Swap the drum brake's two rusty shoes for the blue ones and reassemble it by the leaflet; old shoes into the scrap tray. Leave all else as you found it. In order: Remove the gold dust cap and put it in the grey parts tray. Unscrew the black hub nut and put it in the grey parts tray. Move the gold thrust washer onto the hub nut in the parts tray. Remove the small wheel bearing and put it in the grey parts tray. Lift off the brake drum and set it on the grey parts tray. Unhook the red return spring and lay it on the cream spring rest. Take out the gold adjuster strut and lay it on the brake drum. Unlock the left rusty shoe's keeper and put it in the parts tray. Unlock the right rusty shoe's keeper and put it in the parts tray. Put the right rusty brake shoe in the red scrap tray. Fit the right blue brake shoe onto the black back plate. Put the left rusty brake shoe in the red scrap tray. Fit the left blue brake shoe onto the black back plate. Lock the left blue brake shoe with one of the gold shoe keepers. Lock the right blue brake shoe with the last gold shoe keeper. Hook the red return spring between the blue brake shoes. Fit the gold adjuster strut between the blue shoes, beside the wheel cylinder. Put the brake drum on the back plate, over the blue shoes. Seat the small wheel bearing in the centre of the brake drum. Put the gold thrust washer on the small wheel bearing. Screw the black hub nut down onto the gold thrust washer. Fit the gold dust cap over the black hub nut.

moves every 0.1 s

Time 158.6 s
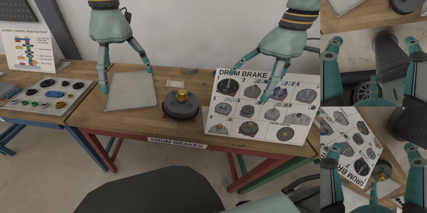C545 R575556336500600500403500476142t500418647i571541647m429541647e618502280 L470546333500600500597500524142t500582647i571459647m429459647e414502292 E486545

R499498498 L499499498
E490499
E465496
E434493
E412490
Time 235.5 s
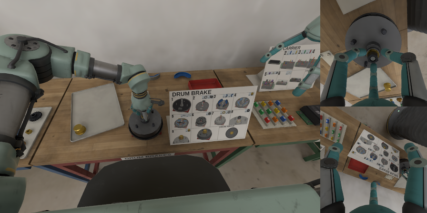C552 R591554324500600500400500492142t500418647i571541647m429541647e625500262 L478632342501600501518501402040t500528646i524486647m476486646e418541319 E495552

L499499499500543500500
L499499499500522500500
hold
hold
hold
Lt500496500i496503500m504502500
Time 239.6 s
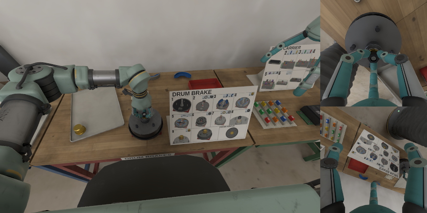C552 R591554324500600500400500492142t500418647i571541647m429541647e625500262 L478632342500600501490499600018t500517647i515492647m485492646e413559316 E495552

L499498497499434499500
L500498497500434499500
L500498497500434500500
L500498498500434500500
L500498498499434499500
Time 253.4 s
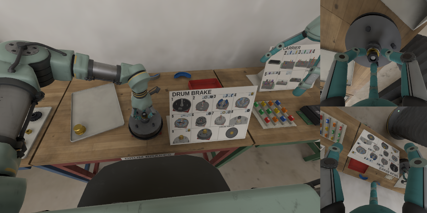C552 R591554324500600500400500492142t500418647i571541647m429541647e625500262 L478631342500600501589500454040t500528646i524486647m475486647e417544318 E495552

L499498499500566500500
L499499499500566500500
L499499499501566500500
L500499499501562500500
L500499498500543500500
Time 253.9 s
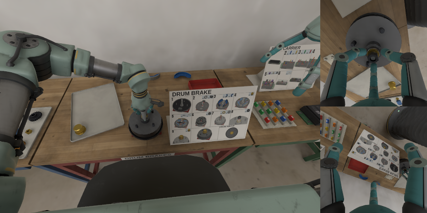C552 R591554324500600500400500492142t500418647i571541647m429541647e625500262 L478631342501600501509501400040t500528646i524486647m475486647e419539319 E495552

L499499498500522500500
L499499499
hold
hold
Lt500496500i496502500m504502500
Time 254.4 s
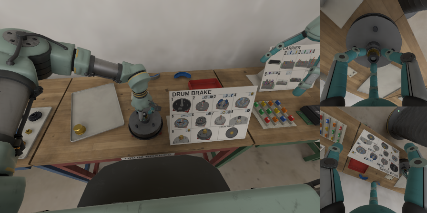C552 R591554324500600500400500492142t500418647i571541647m429541647e625500262 L478631342501600501490501401040t500528646i524486647m475486647e420539319 E495552

Li495502500m505502500
Lt500496500i495502500m505502500
Lt500496500i495503500m505503500
Lt500496500i495503500m505503500
Lt500496500i495503500m505503500
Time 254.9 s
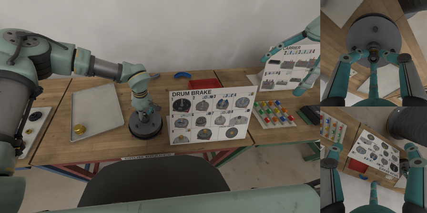C552 R591554324500600500400500492142t500418647i571541647m429541647e625500262 L478631342501600501490501400026t500521646i517490647m482489647e420539319 E495552

Lt500496501i495503500m501501500
Lt500496500i499501499
Lt500495500i500500499m500500499
Lt500497498i494503497m506503497
Lt500492495i486508493m514508493
Lt500489494i483510491m517510491
Lm516509492
Li484509492
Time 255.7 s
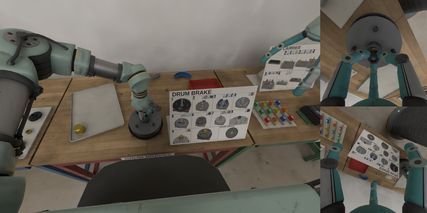C552 R591554324500600500400500492142t500418647i571541647m429541647e625500262 L478631342501600501490501400019t500517646i514492647m483491646e420539319 E495552

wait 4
L499498498
hold
L498498497
hold
Lt500489495i483509490m517509491
L499498498t500488494i481511489m519510490
L499498498500496500500t500485493i478512487m522512488
L499498498500478500500
L499498497499457500500
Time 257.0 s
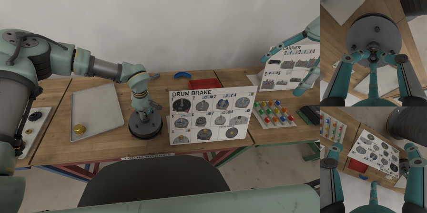C552 R591554324500600500400500492142t500418647i571541647m429541647e625500262 L478631342501600501504501400018t500516646i515492647m484490647e419539318 E495552

L499498497499441500500e496513500
L498498498499435500500
L498498498500434500500
L498498497500434499500
L498498497500433499500
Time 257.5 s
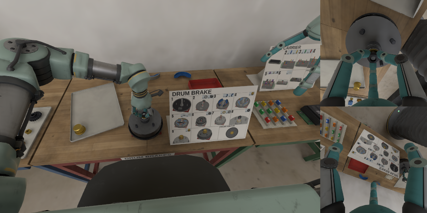C552 R591554324500600500400500492142t500418647i571541647m429541647e624500262 L478631342501600501585500447018t500516646i516493647m486490647e417543318 E495552

L499498497499433499500i476510486m519514487
L499498497499433500500
L499498497499434500500
L499498496499434500500
L499498496500434499500i475509486m518513488
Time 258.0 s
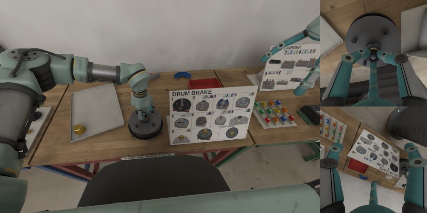C552 R591554324500600500400500492142t500418647i571541647m429541647e625500261 L478631342500600501590499544018t500516646i516493647m486490646e415549317 E495552

L498498496500433499500
L498498496499433499500
L499498496499433499500
L499498496499434500500
L500498496499434500500
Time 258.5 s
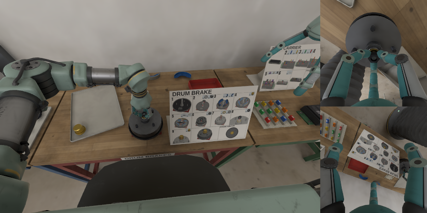C552 R591554324500600500400500492142t500418647i571541647m429541647e625500261 L478631342500600501511499599018t500517647i514493647m484492647e413555317 E495552

L500498497499434500500
L500498497499434499500
L500498497500434499500
L500498497500434499500
L500498498500433499500e501523496
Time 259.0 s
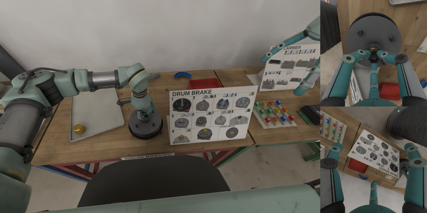C552 R591554324500600500400500492142t500418647i571541647m429541647e625500262 L478631342500600501422500563018t500517647i513492647m483492647e412563316 E495552

L500498498499433499500e502524496
L500498498499433499500t500484491i479509487m521510488
L499498498500434500500
L499498498500438500500
L499498498500457500500
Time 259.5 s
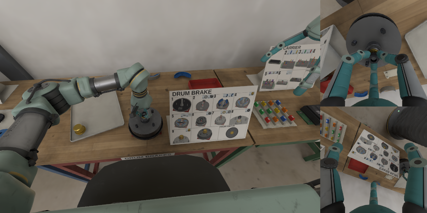C552 R591554324500600500400500492142t500418647i571541647m429541647e625500262 L478631342500600501405500469018t500516646i513491647m483491647e413572314 E495552

L499498498500478500500
Lt500490495i485508491m516508492
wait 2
Lt500492497i488506494m513506494
Lt500497499i496502498m504502498
Lt500501500i501500500m499500500
Lt500502500i502499500m498499500
L499499499t500503500i502499500m498499500
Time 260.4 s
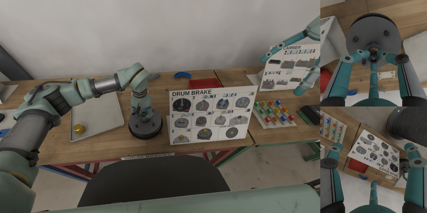C552 R591554324500600500400500492142t500418647i571541647m429541647e625500262 L478630342500600501409500459023t500518646i515490647m481490647e413574314 E495552

Lt500504500i503498500m497498500
Lt500508500i509496500m494496499
Lt500507500m496497499
Lt500505500
hold
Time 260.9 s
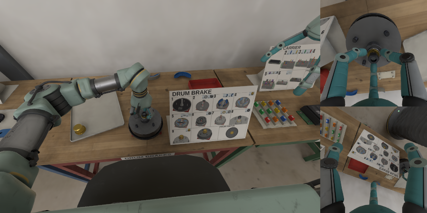C552 R591554324500600500400500492142t500418647i571541647m429541647e625500262 L478631342500600501409500459039t500527646i524486647m476486646e413574314 E495552

Lt500501500
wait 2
L499498499500522500500
L499498499500544500500
L499498499500561500500
L499499499500565500500
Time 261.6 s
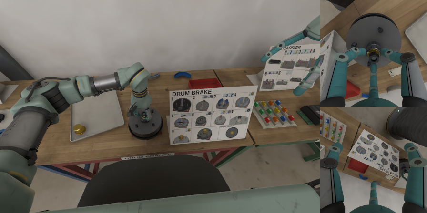C552 R591554324500600500400500492142t500418647i571541647m429541647e625500262 L478630342500600500400500500040t500528646i524486647m476486646e413570315 E495552

L499499499501566500500
L499499499501566500500
L499499498500566500500
L500499498500566500500
L500498499500566500500
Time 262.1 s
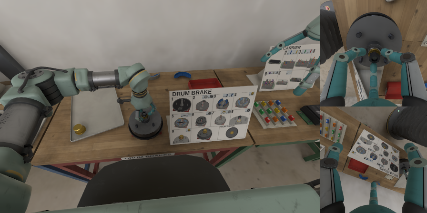C552 R591554324500600500400500492142t500418647i571541647m429541647e625500262 L478631342500600500446500584040t500528646i524486647m476486646e412561316 E495552

L499498499501566500500
L499499499501566500500
L499499498500566500500
L499499498500565501500
L499498499500565501500
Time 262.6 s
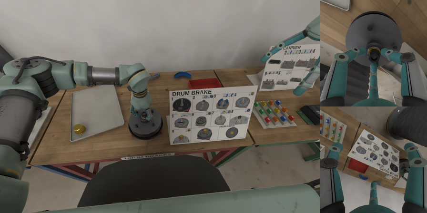C552 R591554324500600500400500492142t500418647i571541647m429541647e625500262 L478631342500600500543500590040t500528646i524486647m476486646e414554317 E495552

L499498499501566500500
L499498499501566500500
L499499498500566500500
L499499498500566500500
L499499499500566500500
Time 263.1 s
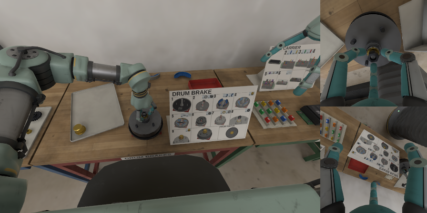C552 R591554324500600500400500492142t500418647i571541647m429541647e625500262 L478631342500600501597500522040t500528646i524486647m476486646e416547318 E495552

L499498499501566500500
L499499499501566500500
L499499499500566500500
L499499499500566501500
L499498499500566501500
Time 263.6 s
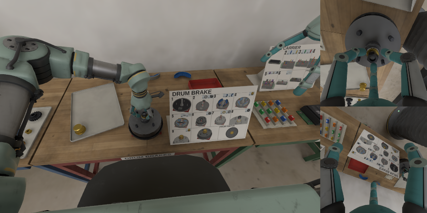C552 R591554324500600500400500492142t500418647i571541647m429541647e625500262 L478631342500600500563500423040t500528646i524486647m476486646e418542318 E495552

L499498499501566500500
L500499498500562500500
L499499498500543500500
L499499499500522500500
L499499499
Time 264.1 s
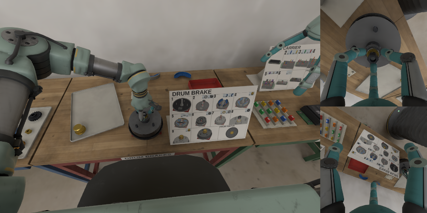C552 R591554324500600500400500492142t500418647i571541647m429541647e625500262 L478631342500600501491501400040t500528646i524486647m476486646e419538319 E495552

hold
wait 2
Lt500496500i496503499m503502500
Li495503499m504502500
Lt500495500i495503500
Lt500495500i496502500m504502500
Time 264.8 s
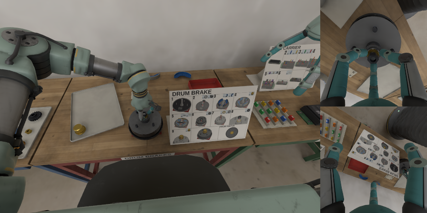C552 R591554324500600500400500492142t500418647i571541647m429541647e625500262 L478631342501600501490501401032t500524646i520488646m479488646e420538319 E495552

Lt500496500i496502500m504502500
Lt500495500i496503500m504502500
Lt500496500i496502500m504502500
Lt500496500i496502500m499500500
Lt500495500i500500499m499500500
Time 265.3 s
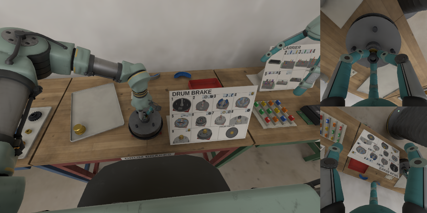C552 R591554324500600500400500492142t500418647i571541647m429541647e625500262 L478631342501600500490501401022t500516647i516490647m481489647e420538319 E495552

Lt500497499i495503498m505503498
Lt500493496i489506494m513507494
Lt500490494i484509491m517510491
Lm516509492
Lt500490495
Lm516508492
Lt500489495i484509492
Lm517508492
Lt500489494i483509491m517509491
L499498498500497500500t500488494m518509491
L499498498500478500500i482510490m518509490
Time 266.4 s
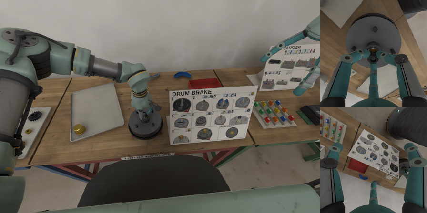C552 R591554324500600500400500492142t500418647i571541647m429541647e625500262 L478631342500600501492501400018t500515646i515491646m484490646e420538319 E495552

L499498498500456500500
L499498499500441499500m518510490
L498498498500435499500t500487493i480509489
L498498498500434499500t500486493i479510488m519512489
L498498498500434500500i478509488
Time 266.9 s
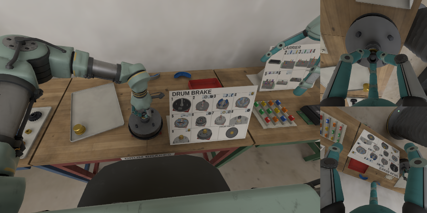C552 R591554324500600500400500492142t500418647i571541647m429541647e624500262 L478631342501600501573500432018t500515646i516492646m485490646e417542318 E495552

L498498498499434500500
L498498498499434500500
L498498498499434499500
L498498498500434500500
Re499498503 L498498497500434500500e496518499
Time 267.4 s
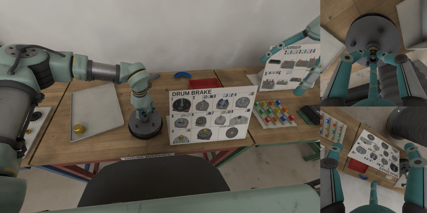C552 R591554324500600500400500492142t500418647i571541647m429541647e625500262 L478630342501600501597499525018t500515646i516492646m485490646e415546318 E495552

L498499497500434500500e497519499
L498499497500434499500
L499499497499434499500
L499499496499434499500
L499499497499434500500
